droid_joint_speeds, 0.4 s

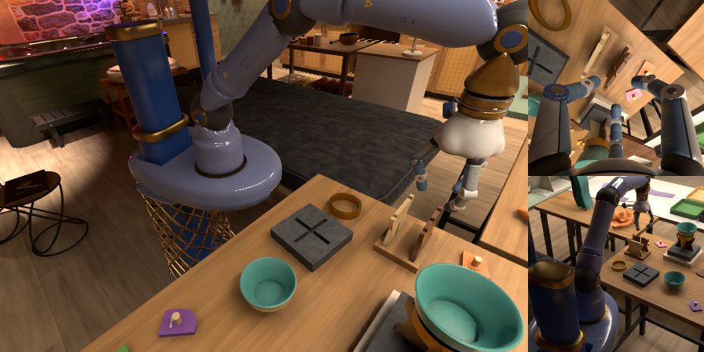R joints -1 39 -13 62 8 79 0, 620 -53 165, -1 0 -100, 99 -17 -1, 51, tips 0 -34 147, 29 17 147, -29 17 147. Torso joints 494. Base. Camera 544 -535 488, -43 69 -59, 87 50 -5

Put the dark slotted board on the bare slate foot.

[-0.02, 0.08, -0.01, 0.09, 0.04, -0.17, 0.14, 0.64, 0.000, 0.000, 0.000, 0.000, 0.000, 0.000, 0.000, 0.000, 0.000, 0.000, 0.000, 0.000, 0.000]
